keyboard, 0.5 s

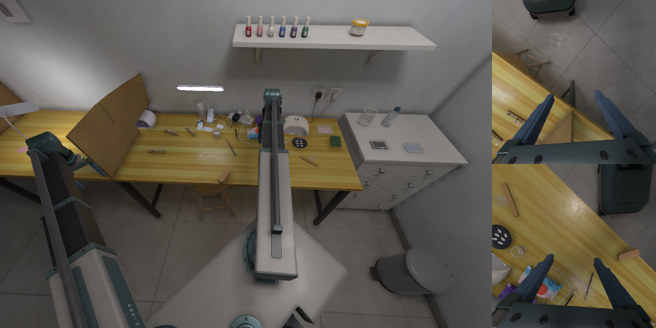R 111 691 687, 0 100 -7, -84 -4 -54, 80. L -686 692 426, 0 100 0, -74 0 -67, 80. Camera 1654, 0 80 60, 100 0 0

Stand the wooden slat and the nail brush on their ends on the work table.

R> a41 r4 s28 k6 e13 l1
